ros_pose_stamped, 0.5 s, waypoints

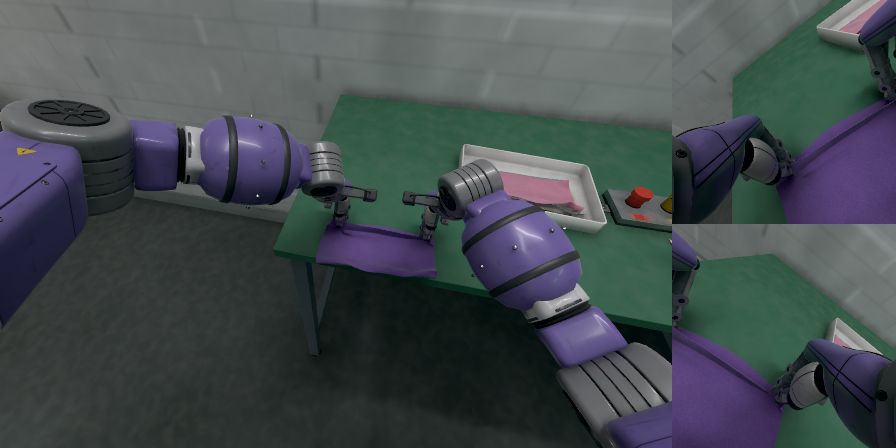R 576 -92 25, -14 0 -99, 99 0 -14, 0, tips 16 43 124, 24 48 125, 7 49 126, -11 43 55. L 570 100 26, -14 0 -99, -99 0 14, 0, tips 16 -46 123, 26 -50 126, 6 -47 125, -10 -43 56. Base. Head 12 50. Camera 139 16 541, 63 13 -77, 21 -98 0
right_pose: {position: {x: 0.5765, y: -0.0920, z: 0.0252}, orientation: {x: -0.707, y: -0.704, z: 0.047, w: 0.049}}
right_gripper: {position: 0.0000}
right_thumb: {thumb_x: 0.0155, thumb_y: 0.0426, thumb_z: 0.1243}
right_index: {index_x: 0.0239, index_y: 0.0476, index_z: 0.1249}
right_middle: {middle_x: 0.0066, middle_y: 0.0487, middle_z: 0.1262}
right_ring: {ring_x: -0.0107, ring_y: 0.0428, ring_z: 0.0554}
left_pose: {position: {x: 0.5705, y: 0.0999, z: 0.0260}, orientation: {x: 0.704, y: -0.707, z: -0.049, w: 0.047}}
left_gripper: {position: 0.0000}
left_thumb: {thumb_x: 0.0164, thumb_y: -0.0455, thumb_z: 0.1234}
left_index: {index_x: 0.0255, index_y: -0.0500, index_z: 0.1257}
left_middle: {middle_x: 0.0060, middle_y: -0.0472, middle_z: 0.1251}
left_ring: {ring_x: -0.0102, ring_y: -0.0430, ring_z: 0.0555}
base: {forward: 0.0000, left: 0.0000, turn_left: 0.000}
head: {pan: 0.209, tilt: 0.874}

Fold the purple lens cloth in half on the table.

right_pose: {position: {x: 0.5681, y: -0.0920, z: 0.0253}, orientation: {x: -0.707, y: -0.704, z: 0.048, w: 0.049}}
right_thumb: {thumb_x: 0.0215, thumb_y: 0.0862, thumb_z: 0.0962}
right_index: {index_x: 0.0161, index_y: 0.0265, index_z: 0.1138}
right_middle: {middle_x: 0.0024, middle_y: 0.0256, middle_z: 0.1105}
right_ring: {ring_x: -0.0108, ring_y: 0.0428, ring_z: 0.0554}
left_pose: {position: {x: 0.5661, y: 0.0989, z: 0.0251}, orientation: {x: 0.704, y: -0.707, z: -0.049, w: 0.047}}
left_thumb: {thumb_x: 0.0221, thumb_y: -0.0851, thumb_z: 0.0969}
left_index: {index_x: 0.0157, index_y: -0.0263, index_z: 0.1132}
left_middle: {middle_x: 0.0033, middle_y: -0.0259, middle_z: 0.1098}
left_ring: {ring_x: -0.0102, ring_y: -0.0422, ring_z: 0.0560}
